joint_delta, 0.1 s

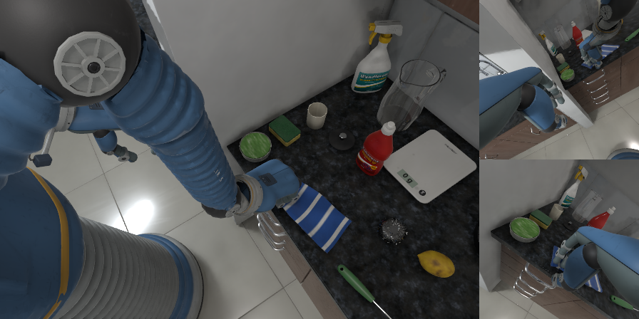R joints 108 -9 1 104 0 33 3, 661 -182 39, 0 0 -100, 99 11 0, 32, tips 26 46 198, 42 104 200, 11 103 200, -18 65 106. L joints 92 23 60 142 36 92 -54, 417 70 193, -1 0 -100, -100 0 1, 36, tips 26 -43 198, 42 -105 200, 11 -106 199, -18 -65 107. Torso joints 475. Camera 488 -458 865, 17 46 -87, 85 -52 -10

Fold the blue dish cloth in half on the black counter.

R501500501521500519500501t500500500i500499500m500501500r500500500 L500500500500500500500499t500500500m500500501r500500500
